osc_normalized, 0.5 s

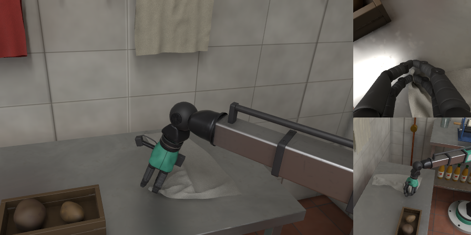R 686 509 750, 15 30 -94, 89 -46 0, 0, tips 18 -3 148, 18 6 149, -18 10 147, -18 -5 147. Camera -31 702 1350, 84 -31 -46, -32 -95 5

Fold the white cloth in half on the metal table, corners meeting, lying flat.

[0.023, -0.047, 0.118, 0.267, -0.095, 0.383, 1.00, 0.000, 0.000, 0.000, 0.000, 0.000, 0.000, 0.000, 0.000, 0.000, 0.000, 0.000, 0.000]
